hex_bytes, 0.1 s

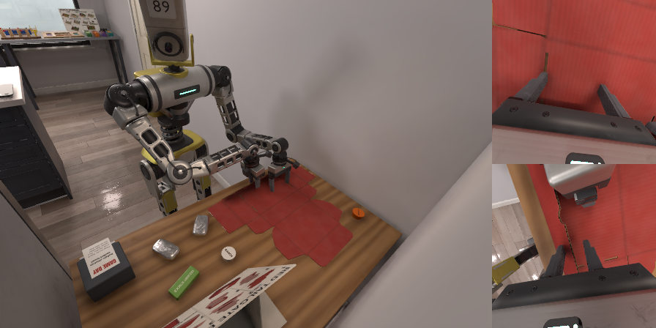R 97 706 775, 20 98 8, 63 -6 -78, 35. L 228 751 818, 15 97 -18, -78 0 -63, 96. Base. Camera 1567, 5 61 79, 100 -8 0

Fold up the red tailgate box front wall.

8087667E88237F680AD1C800800800800800800209800800800
